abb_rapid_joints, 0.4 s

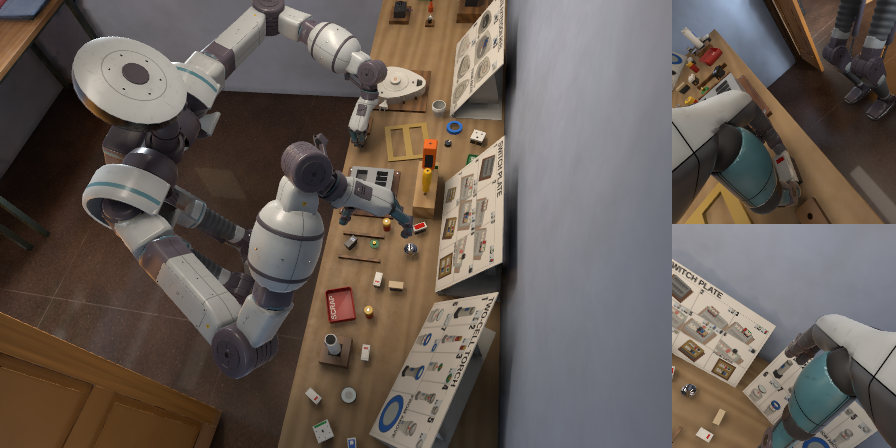R joints 105 37 -38 110 57 -115 47, 717 -184 445, 0 0 -100, 100 0 0, 119, tips 21 -13 152, 30 130 154, 6 130 155. L joints 97 79 -84 106 115 -71 -83, 554 418 37, 2 9 -100, 20 98 9, 22, tips 21 -28 153, 22 -88 154, 9 -54 87. Torso joints 431. Base. Camera 845 -699 1335, -21 48 -85, 97 20 -13
T_ROB_R: MoveAbsJ [104.9,37.4,-37.6,110.1,57.2,-115.1,47.3], vmax, fine, tool0;
T_ROB_R: g_MoveTo 119.0;
T_ROB_R: Set_thumb [21.3,-13.5,151.9];
T_ROB_R: Set_index [30.0,129.6,153.6];
T_ROB_R: Set_middle [5.7,130.3,154.5];
T_ROB_L: MoveAbsJ [97.1,78.7,-84.1,105.5,114.7,-70.6,-83.3], vmax, fine, tool0;
T_ROB_L: g_MoveTo 22.5;
T_ROB_L: Set_thumb [21.4,-28.3,153.1];
T_ROB_L: Set_index [22.5,-87.8,154.4];
T_ROB_L: Set_middle [8.7,-54.5,87.5];
Set_torso [431.4];
Set_base [0.0,0.0,0.0];

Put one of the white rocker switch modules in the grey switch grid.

T_ROB_L: MoveAbsJ [99.0,79.7,-81.4,107.1,115.7,-74.1,-80.9], vmax, fine, tool0;
T_ROB_L: g_MoveTo 7.2;
T_ROB_L: Set_thumb [23.4,-50.8,147.9];
T_ROB_L: Set_index [25.5,-65.8,149.3];
T_ROB_L: Set_middle [8.8,-54.5,82.0];
